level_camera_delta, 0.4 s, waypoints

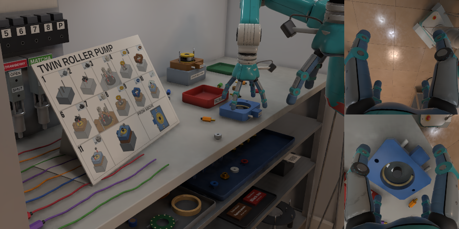R 237 431 1200, 0 100 0, -58 0 -81, 126, tips 0 -73 123, 73 0 123, 0 73 123, -72 0 123. L 274 218 630, 0 100 0, -19 0 98, 126, tips 0 73 123, 73 0 123, 0 -73 123, -73 0 123. Base. Camera 484, 0 37 93, 100 -1 0

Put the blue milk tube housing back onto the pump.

R500528500500500500500t500500500i500500500m500500500r500500500 L500500500 B500500500
